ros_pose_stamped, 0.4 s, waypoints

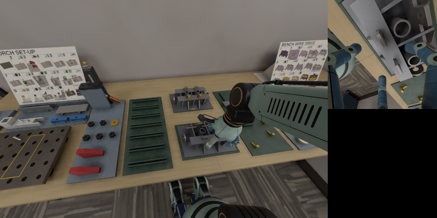R 227 -47 93, 0 -1 -100, 50 -87 1, 86, tips 0 -50 146, 46 26 147, -43 25 147. Base. Camera 60 199 536, 64 -9 -77, -14 -99 0
pose: {position: {x: 0.2265, y: -0.0473, z: 0.0928}, orientation: {x: 0.966, y: 0.258, z: 0.001, w: 0.005}}
gripper: {position: 0.0863}
thumb: {thumb_x: 0.0000, thumb_y: -0.0502, thumb_z: 0.1464}
index: {index_x: 0.0464, index_y: 0.0262, index_z: 0.1468}
middle: {middle_x: -0.0433, middle_y: 0.0248, middle_z: 0.1465}
base: {forward: 0.0000, left: 0.0000, turn_left: 0.000}

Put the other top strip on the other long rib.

pose: {position: {x: 0.2753, y: -0.1023, z: 0.1200}, orientation: {x: 0.937, y: 0.348, z: 0.001, w: 0.003}}
gripper: {position: 0.0878}
thumb: {thumb_x: 0.0000, thumb_y: -0.0515, thumb_z: 0.1463}
index: {index_x: 0.0450, index_y: 0.0256, index_z: 0.1468}
middle: {middle_x: -0.0450, middle_y: 0.0256, middle_z: 0.1465}
base: {forward: 0.0005, left: 0.0006, turn_left: -0.001}
